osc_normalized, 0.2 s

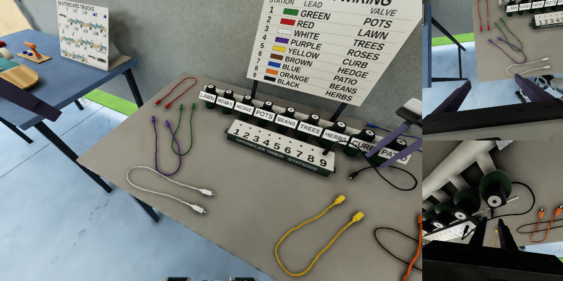R 431 -487 76, -23 46 -86, -90 -43 1, 31. L 427 368 278, 31 -15 -94, -43 -90 0, 128. Base. Head 0 50. Camera 147 0 495, 64 0 -76, 0 -100 0

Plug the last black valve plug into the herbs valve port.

[-0.013, 0.020, -0.107, 0.017, -0.005, -0.008, 0.51, 0.000, 0.000, 0.000, 0.000, 0.000, 0.000, -1.00, 0.000, 0.000, 0.000, 0.000, 0.000]
